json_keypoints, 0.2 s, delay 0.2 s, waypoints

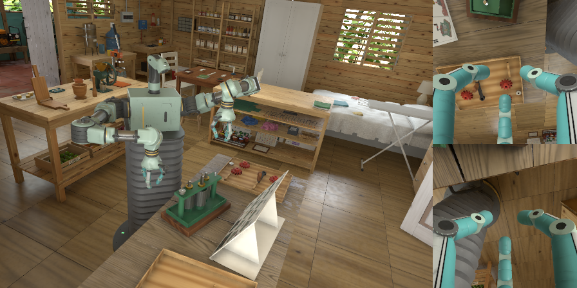R 452 -81 126, 0 1 -100, 7 -100 -1, 38, tips 0 -27 147, 24 14 147, -23 14 147. L 411 271 330, -1 0 -100, -39 -92 0, 46, tips 0 31 146, 27 -15 147, -27 -15 147. Base. Camera 1608 -264 910, -83 35 -43, 34 93 10
{"right": {"points": [451.6, -81.4, 246.3, 449.9, -51.8, 126.4, 454.2, -109.8, 126.1], "thumb": [0.0, -27.0, 146.8], "index": [23.5, 13.6, 146.8], "middle": [-23.4, 13.7, 146.8]}, "left": {"points": [412.1, 271.0, 449.6, 398.6, 241.0, 329.6, 424.3, 301.4, 329.6], "thumb": [0.0, 30.7, 146.5], "index": [26.8, -15.3, 146.5], "middle": [-26.8, -15.2, 146.6]}, "base": [0.0, 0.0, 0.000]}

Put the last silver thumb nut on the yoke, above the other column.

{"right": {"points": [448.5, -74.5, 248.1, 447.1, -45.9, 128.1, 451.3, -103.2, 128.2], "thumb": [0.0, -26.6, 147.1], "index": [23.2, 14.0, 147.0], "middle": [-23.0, 13.1, 146.9]}, "left": {"points": [407.8, 278.8, 449.2, 394.9, 248.4, 329.2, 421.0, 309.0, 329.2], "thumb": [0.0, 30.8, 146.4], "index": [27.3, -15.9, 146.5], "middle": [-27.3, -15.2, 146.6]}, "base": [-32.9, 35.7, 0.197]}
